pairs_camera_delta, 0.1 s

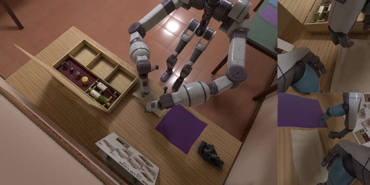R 40 -36 1394, -11 8 99, 9 99 -7, 48, tips 22 24 153, 30 92 155, 6 92 155. L 122 121 1344, 27 30 91, 96 -17 -23, 49, tips 21 -23 153, 30 -93 154, 5 -93 154. Base. Camera 2197, 8 -40 -91

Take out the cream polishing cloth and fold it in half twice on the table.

R: position x=+13 y=+4 z=+7 rotation rx=-2.5 ry=-1.3 rz=-6.8 grip=+6 thumb thumb_x=+0 thumb_y=-3 thumb_z=+0 index index_x=+0 index_y=+3 index_z=+0 middle middle_x=+0 middle_y=+3 middle_z=+0 | L: position x=-7 y=-6 z=+9 rotation rx=+0.0 ry=-0.2 rz=+7.8 grip=+3 thumb thumb_x=+0 thumb_y=+1 thumb_z=+0 index index_x=+0 index_y=-2 index_z=+0 middle middle_x=+0 middle_y=-1 middle_z=+0 | base forward=+0 left=+0 turn_left=+0.0
